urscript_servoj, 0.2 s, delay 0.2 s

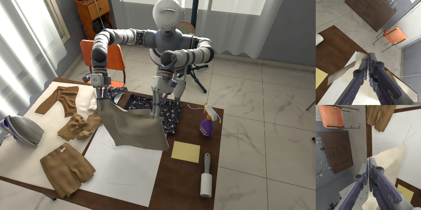R joints 145 19 68 48 -70 -59 -65, 688 -159 334, 70 18 -69, -71 2 -71, 2. L joints 140 12 88 49 -106 -68 -98, 692 111 379, 82 0 -58, 38 -75 54, 2. Torso joints 381. Camera 1167 271 1064, -59 -19 -78, -27 96 -3
servoj([2.5359, 0.3361, 1.1788, 0.8365, -1.2183, -1.0212, -1.1374]) # right
rq_move(251) # right
servoj([2.4494, 0.2037, 1.5414, 0.8534, -1.8430, -1.1867, -1.7142]) # left
rq_move(250) # left
set_torso([0.381])

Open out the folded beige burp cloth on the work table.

servoj([2.5037, 0.1983, 1.0306, 0.7334, -1.3933, -0.8437, -0.9841]) # right
rq_move(254) # right
servoj([2.3569, 0.1198, 1.5075, 0.6526, -1.8526, -1.0375, -1.7404]) # left
rq_move(255) # left
